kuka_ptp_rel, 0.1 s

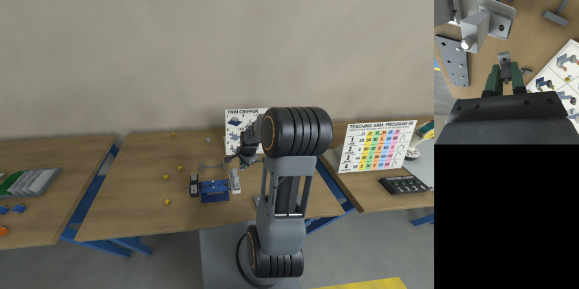R joints 9 20 122 -3 37 -120, 437 -67 150, 2 -4 -100, 92 40 0, 19. Torso joints 585. Base. Head -10 46. Camera 19 152 763, 68 -12 -72, -17 -98 0

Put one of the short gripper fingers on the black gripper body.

PTP_REL {A1 -2.77, A2 -2.05, A3 -0.46, A4 -0.53, A5 2.06, A6 -1.83}
GRIP(0.0)
